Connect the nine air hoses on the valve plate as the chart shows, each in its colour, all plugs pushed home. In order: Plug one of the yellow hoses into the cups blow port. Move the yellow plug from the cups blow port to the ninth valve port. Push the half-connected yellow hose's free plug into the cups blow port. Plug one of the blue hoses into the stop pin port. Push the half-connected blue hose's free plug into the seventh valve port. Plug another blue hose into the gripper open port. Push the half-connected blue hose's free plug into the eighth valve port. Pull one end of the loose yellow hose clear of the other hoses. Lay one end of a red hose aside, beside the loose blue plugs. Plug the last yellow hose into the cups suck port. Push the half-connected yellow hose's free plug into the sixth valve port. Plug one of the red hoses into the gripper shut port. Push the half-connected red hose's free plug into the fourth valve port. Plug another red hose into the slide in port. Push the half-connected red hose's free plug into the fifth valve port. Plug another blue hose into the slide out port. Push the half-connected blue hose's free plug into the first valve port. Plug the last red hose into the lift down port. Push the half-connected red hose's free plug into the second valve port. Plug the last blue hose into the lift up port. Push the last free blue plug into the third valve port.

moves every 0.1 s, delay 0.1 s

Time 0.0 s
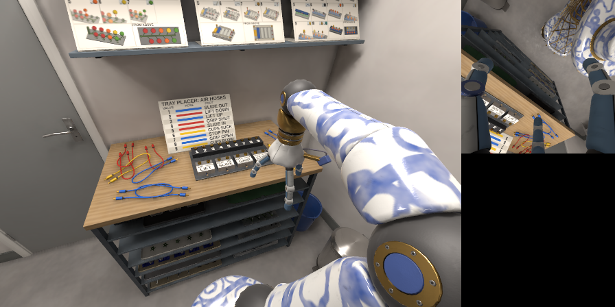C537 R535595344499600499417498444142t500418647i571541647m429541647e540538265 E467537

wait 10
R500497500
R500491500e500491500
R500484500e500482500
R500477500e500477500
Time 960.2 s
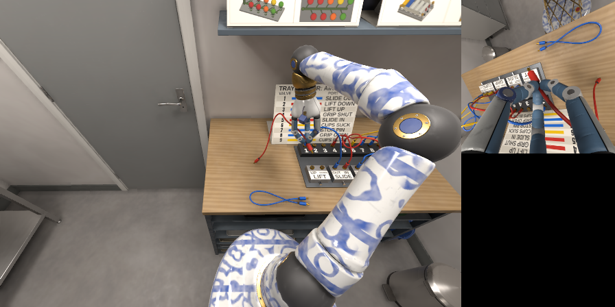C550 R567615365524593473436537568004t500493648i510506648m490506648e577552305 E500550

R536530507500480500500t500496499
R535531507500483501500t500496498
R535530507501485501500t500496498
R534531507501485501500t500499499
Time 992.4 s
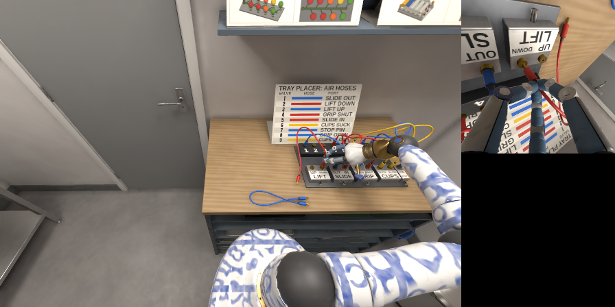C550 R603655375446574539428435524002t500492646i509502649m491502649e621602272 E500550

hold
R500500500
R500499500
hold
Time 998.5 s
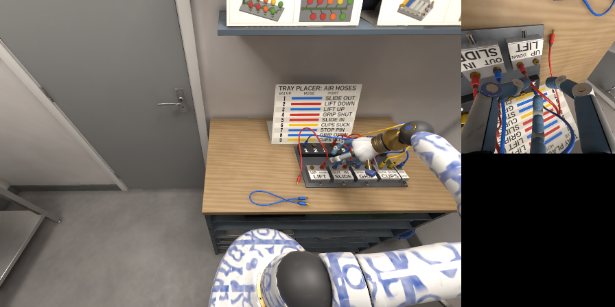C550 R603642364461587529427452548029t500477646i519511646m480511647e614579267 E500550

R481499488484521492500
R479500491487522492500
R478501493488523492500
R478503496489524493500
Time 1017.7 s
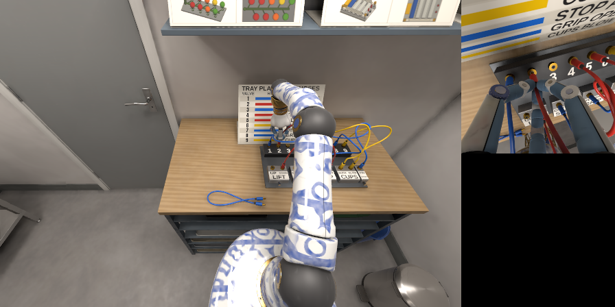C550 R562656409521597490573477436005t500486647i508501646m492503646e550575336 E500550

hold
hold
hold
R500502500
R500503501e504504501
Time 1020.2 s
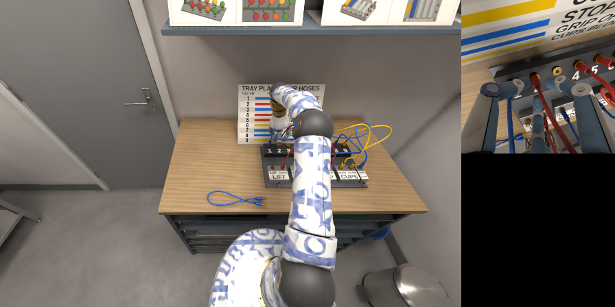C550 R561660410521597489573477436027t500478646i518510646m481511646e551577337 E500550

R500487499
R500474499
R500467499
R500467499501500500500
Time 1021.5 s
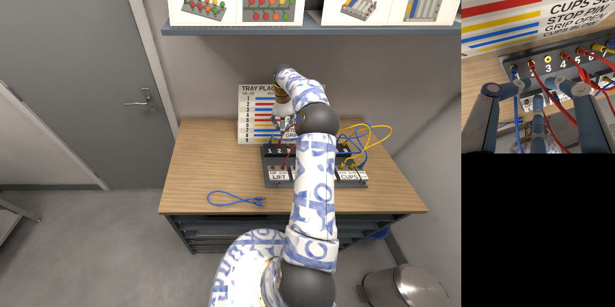C550 R559637410514599493577484439028t500478646i519510646m481511646e551568332 E500550

R450482496503473512500e500484489
R443495492502469509500e498485490
R447502489502468507500
R456504486502467506500
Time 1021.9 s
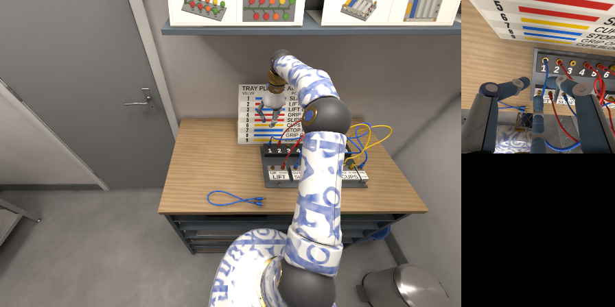C550 R538630409501600499596499473030t500477646i520511646m481512646e550562328 E500550

R464505484502467504500
R473505481501467502500
R478505479500467501500
R483505479500467501500
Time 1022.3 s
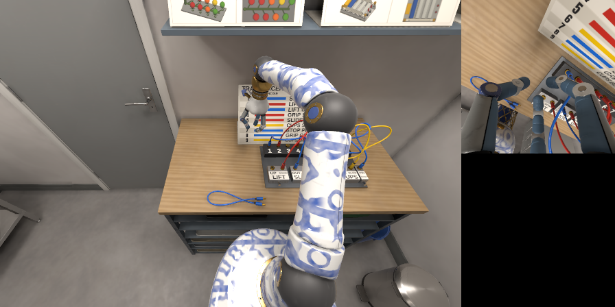C550 R523633402497600500598503521030t500477646i520511646m481512646e549557324 E500550

R486506479500467500500e507494493
R486507478499467500500
R485507479499467500500
R485506479499467500500
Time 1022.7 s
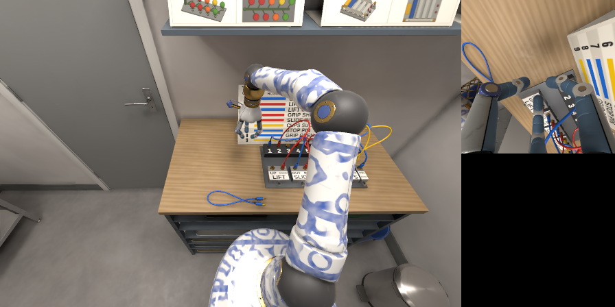C550 R515636393497600498576503564030t500477646i520511646m481512646e551554321 E500550

R486506478499467501500
R489508477499468501500
R490510477499467501500e508499497
R493512478499467501500e510501497
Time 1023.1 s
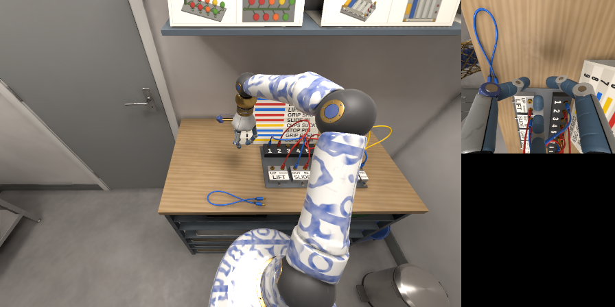C550 R509639383498600497538504593030t500477646i520511646m481512646e553553319 E500550

R497515478500467501500e511501497
R502516478500468501500
R506516478500467501500
R508516478501467502500
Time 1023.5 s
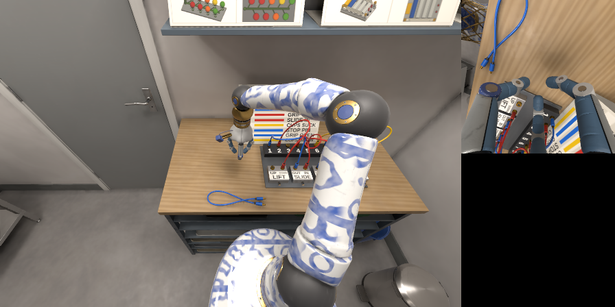C550 R508645373499600496490504599030t500477646i520511646m481512646e558552317 E500550

R510517478501467502500
R512518478501467501500e519503494
R513519480501468501500e520505495
R513519480501468501500e519505496
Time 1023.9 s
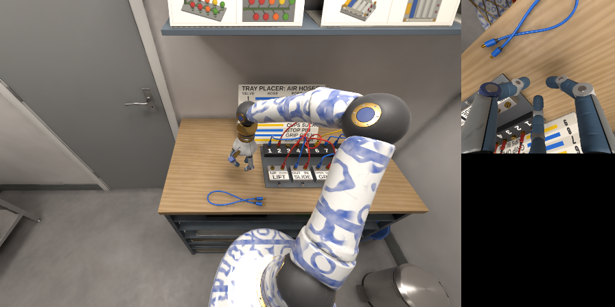C550 R512652363498600498444501583030t500477646i520511646m481512646e566553314 E500550

R512519480502467501500e518505496
R512520479502467500500e518505496
R512520478501468500500
R510515481501474500500
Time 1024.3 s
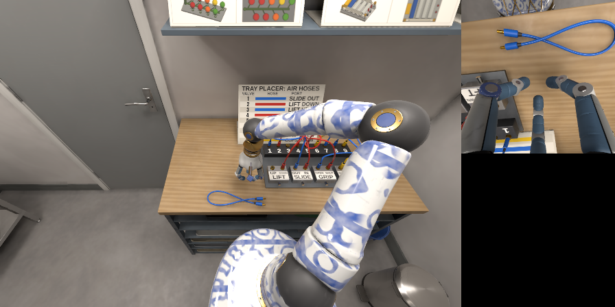C550 R518661354498600499412499547030t500477646i520511646m481512646e573555312 E500550

R508510486501481500500
R504504493500490500500
R501501498
hold
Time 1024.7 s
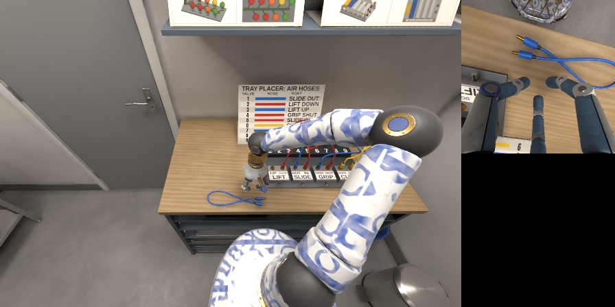C550 R521665349498600500403498525030t500477646i520511646m481512646e576556311 E500550

hold
Rt500486500i493497500m506496500
Rt500477500
Rt500477500
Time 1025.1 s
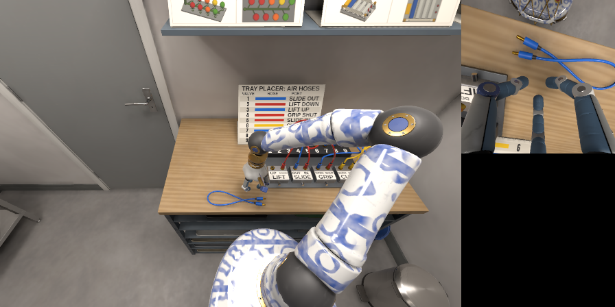C550 R521665349498600500403498525032t500465647i516509647m484509647e576556311 E500550

Ri497498500
hold
hold
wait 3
R502503494500493499500
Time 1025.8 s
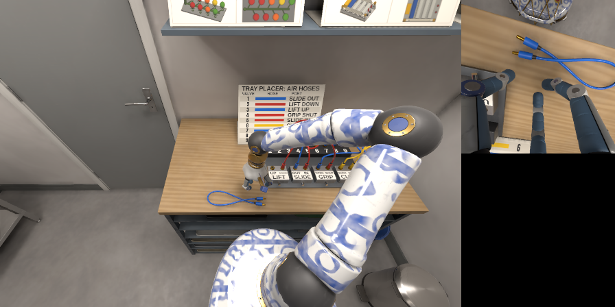C550 R521665349498600500403498525037t500452646i513508647m487508646e576556311 E500550

R503506487500486498500
R504506484500483498500
R504507485500484498500e504502499
R504515487500487498500e503506505
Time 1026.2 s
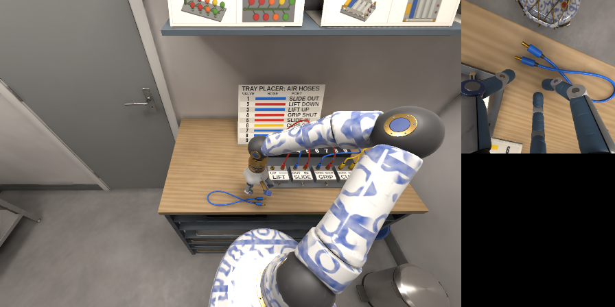C550 R522667343500600500400500506037t500452646i513508647m487508646e577556310 E500550

R503521488500491498500e500509510
R501515493500495499500e499506507
Re499502502
R501500499
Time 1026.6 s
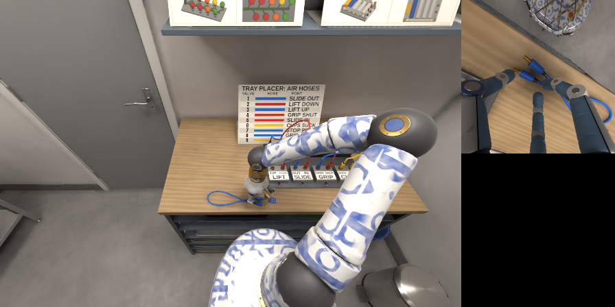C550 R524674339502600500400502495037t500452646i513508647m487508646e577558313 E500550

hold
R500501500
R500507501499502500500
R500512502499503500500
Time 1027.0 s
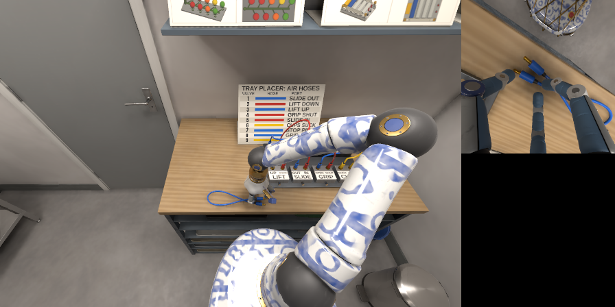C550 R524674339502600500400502495037t500452646i513508647m487508646e576559314 E500550

R500511502500503500500
R500507500
hold
Rt500501501
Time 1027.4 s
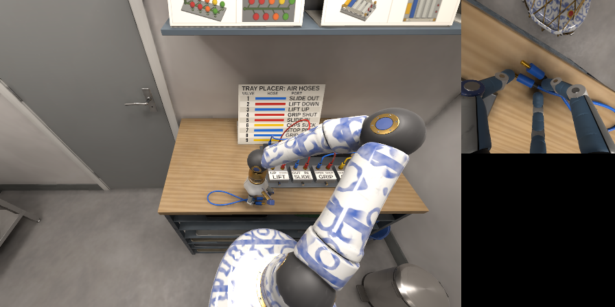C550 R524678340503600499400503499037t500451646i513507646m487508646e576560316 E500550

R501500501
Rt500502501
hold
R500501500
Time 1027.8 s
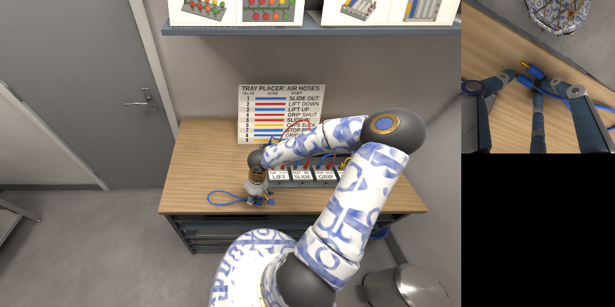C550 R524677340502600499400502499036t500452647i513507646m487508646e576560315 E500550

Rt500500499
hold
Rt500499498i497498500m503498500
hold
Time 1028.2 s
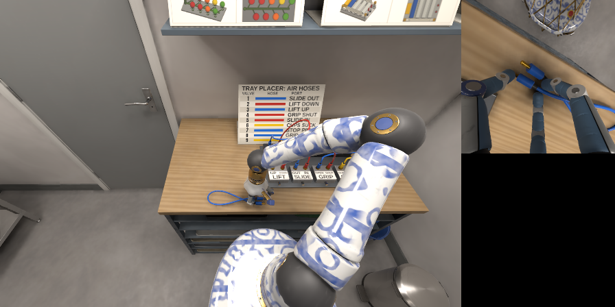C550 R524677340503600499400503499036t500452646i513507646m487508646e576560315 E500550

Rm503498500
Rt500500501i497499500m503498500
Ri497499500m503498500
Rt500501502i497499500m503498500
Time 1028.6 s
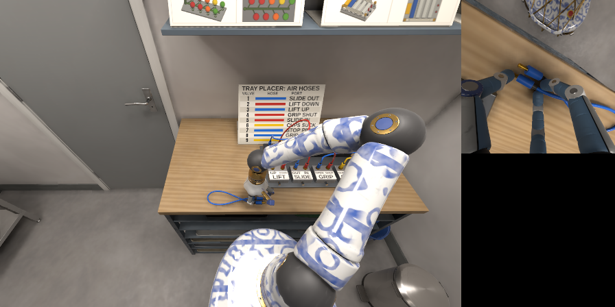C550 R524677340502600499400502499033t500451646i511506647m490506646e576560315 E500550

Rt500502502i497499500
Rt500503502i496498500
hold
Rt500503499
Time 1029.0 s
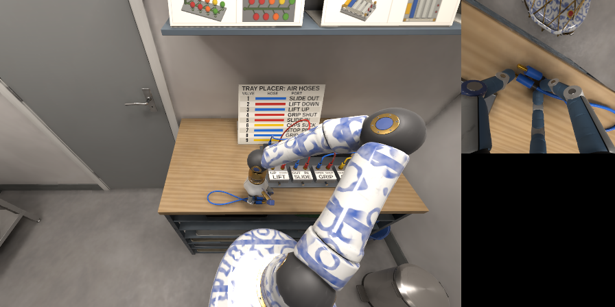C550 R524677340503600499400503499031t500451648i510506648m491505647e576560315 E500550

Rt500501498
Rt500497498m503499499
Rt500497497
Rt500497498
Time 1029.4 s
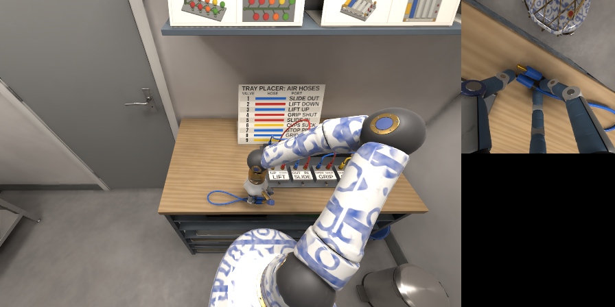C550 R524677340502600499400502499032t500451646i510505648m490505647e576560315 E500550

Rt500499499
Rt500501501
R501499500t500502502
hold
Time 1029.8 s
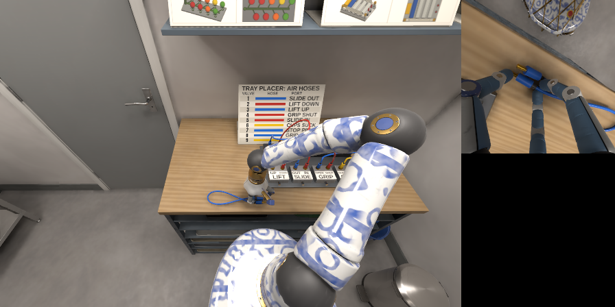C550 R523677340502600499400502499032t500450645i510505648m490504647e576560315 E500550

R501499504
R498498513
R495499520
R493500523
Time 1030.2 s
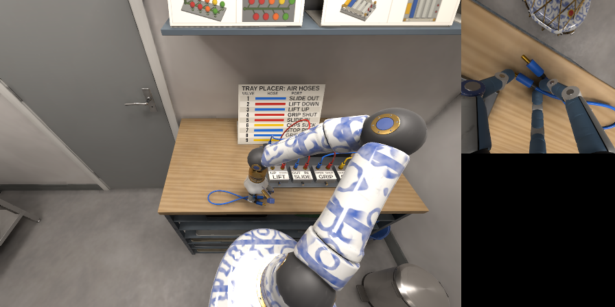C550 R523676343502600499400502499031t500451647i510505648m490504648e575561317 E500550

R494501519
R497501510
hold
Rt500501500
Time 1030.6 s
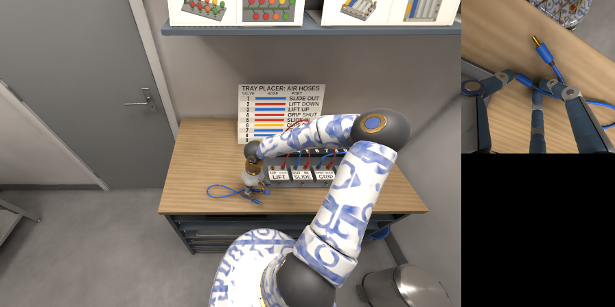C550 R521677349502600499400502499031t500451647i510505648m490504648e574563319 E500550

hold
Ri503502500m498503500
hold
Ri503502500m498503500
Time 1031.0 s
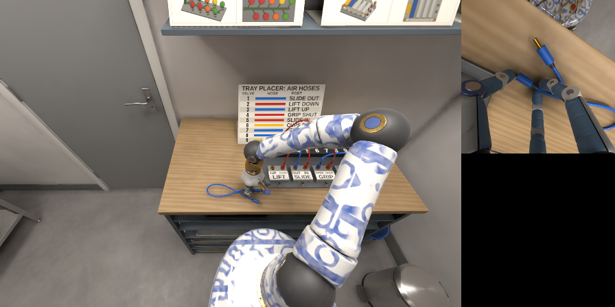C550 R521677349502600499400502499032t500451647i511505648m490505647e574563319 E500550

Ri503502500m497502500
Ri503502500m497502500
Rt500499500i503502500m497502500
hold
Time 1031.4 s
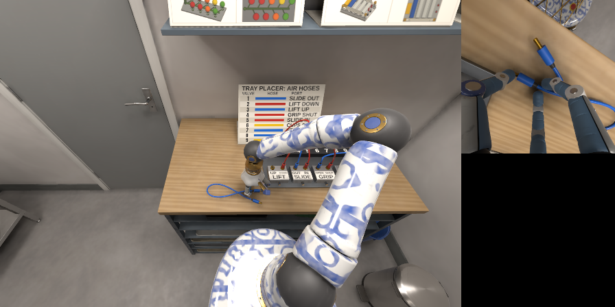C550 R521677349502600499400502499037t500452647i514508648m487508647e574563319 E500550

Ri501501499m499501499
hold
Ri499500499
hold
Rt500501499
hold
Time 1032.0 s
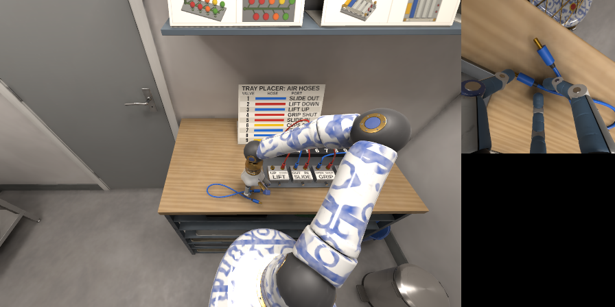C550 R521677349502600499400502499040t500451646i515509647m485509646e574563319 E500550

Rt500501500
R499501500500499499500
R498502499t500499501
R498503499
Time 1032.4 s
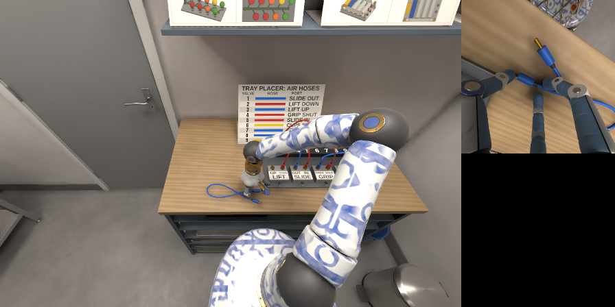C550 R521677349503600499400503498040t500451646i515508647m485509646e573563320 E500550

R499503500
R500502500t500501501
R500500500t500502500
Rt500503500
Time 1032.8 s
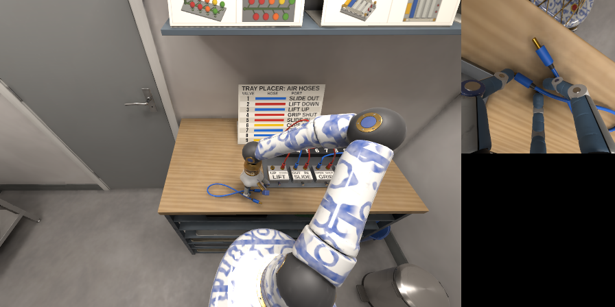C550 R521678349504600499400504498040t500450647i515509647m485509646e573564320 E500550

R500501500t500504500
Rt500504499
Rt500504499
hold
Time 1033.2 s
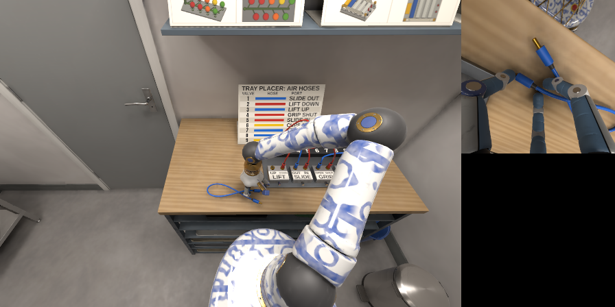C550 R521678349504600499400504498038t500453646i515509647m485509646e573564320 E500550

Rt500501500
Rt500498500
Rt500496501
Rt500494501
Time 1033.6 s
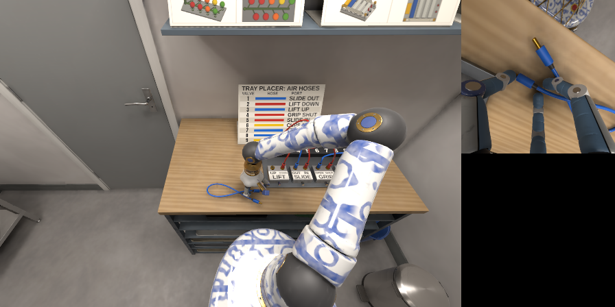C550 R521678349504600499400504498039t500452646i515508647m485509646e573564320 E500550

Rt500497501i496498500m504497500
hold
Rt500502500i496498500
Rt500504500i496498500m504498500
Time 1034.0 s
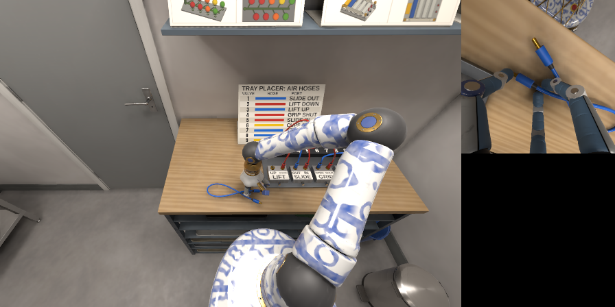C550 R521678349504600499400503498036t500449647i512507647m488506647e573564320 E500550

Rt500506499i496498500m504498500
Rt500507499i496497500m504498500
Rt500506499i496497500
Ri496497500
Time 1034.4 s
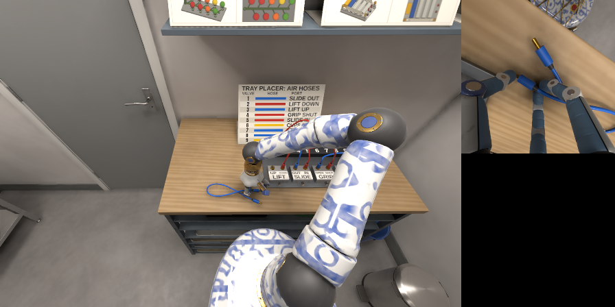C550 R521678349503600499400503498026t500455646i508505647m492504647e573564320 E500550

Rt500499500i495496499
Rt500495501i495496498
Rt500491501i497497497
Rt500490501i501500499
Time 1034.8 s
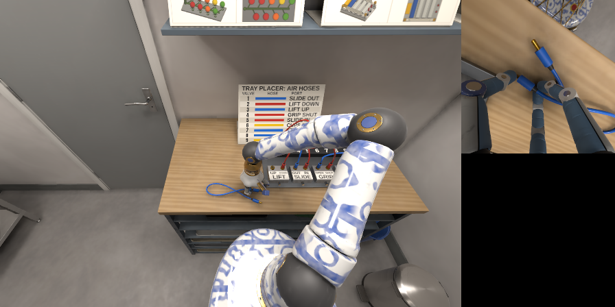C550 R521678349503600499400503498026t500452647i505502647m492504647e573564320 E500550

Rt500491500i504502500
Rt500498500i501502500
Rt500504500m502500500
Rt500506500m502500499
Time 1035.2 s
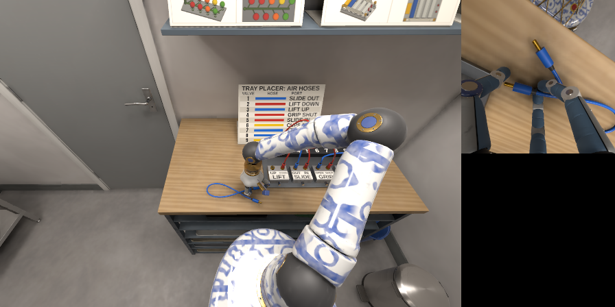C550 R521678349503600499400503498032t500446647i508504647m493504647e573564320 E500550

Rt500505500m503500499
Rt500503500
Rm501500500
Rm500499500
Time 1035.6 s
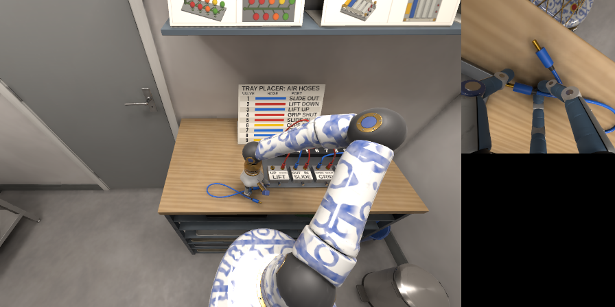C550 R521678349503600499400503498028t500451647i508504647m493504647e573564320 E500550

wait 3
R500500500500501499500
R499499500499505491500
R497498499499509483500
R494499500499507478500
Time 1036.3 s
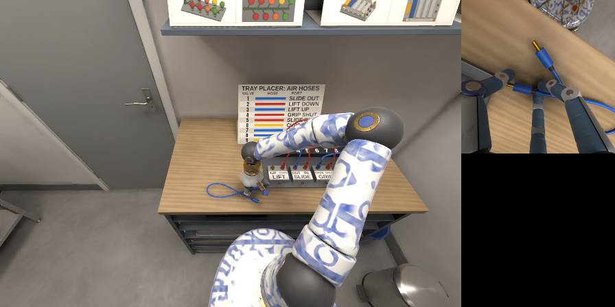C550 R520678349511599498401511503028t500451647i508504647m493504647e565563324 E500550

R494499500500502476500
R495499500500498475500e450512522
R496498500500495475500e452516519
R496499500499492476500e453518516
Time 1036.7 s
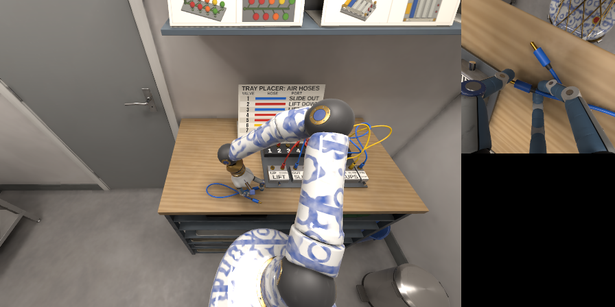C550 R519678349544590497410544504028t500451647i508504647m493504647e546567332 E500550

R496500500500490477500e454519513
R496500499501490477500
R497501499501490477500
R497501499502491477500
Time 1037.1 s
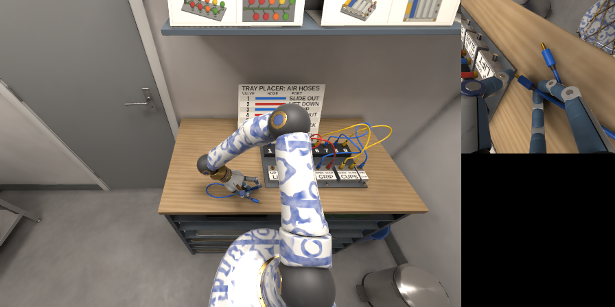C550 R519677349571571504430571494028t500451647i508504647m493504647e527575337 E500550

R497500499502492479500
R497500500502495486500
hold
hold
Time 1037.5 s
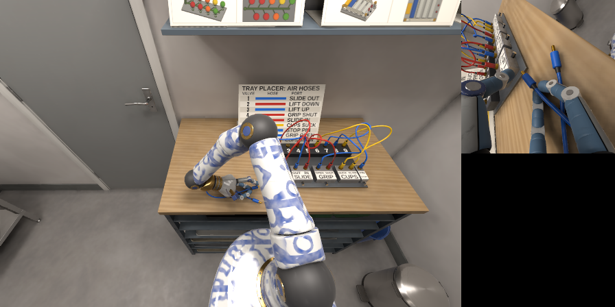C550 R519677349585551513450586490028t500451647i508504647m493504647e516582337 E500550

hold
hold
hold
hold
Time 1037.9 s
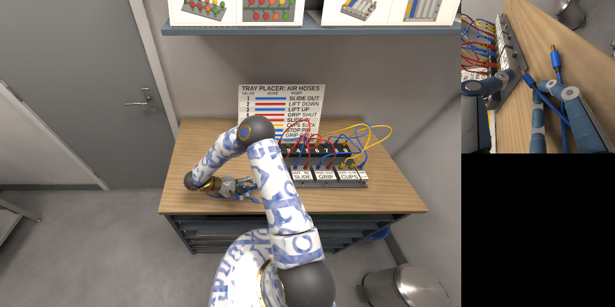C550 R519677349585551513450586490028t500451647i508504647m493504647e516582337 E500550

Rt500511500
Rt500508502
Rt500508502
Rt500508501
Rt500511500
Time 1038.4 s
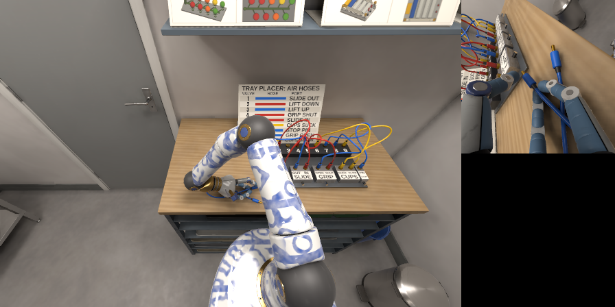C550 R519677349585551513450586490022t500460649i508504647m493504647e516582337 E500550

Rt500511499
Rt500511499
Rt500511499
Rt500510499
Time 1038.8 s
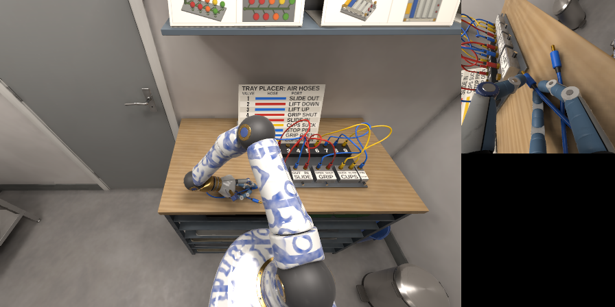C550 R519677349585551513450586490013t500473648i508504647m493504647e516582337 E500550

Rt500506499
Rt500506498
Rt500506497m500501499
Rt500509499i498499500
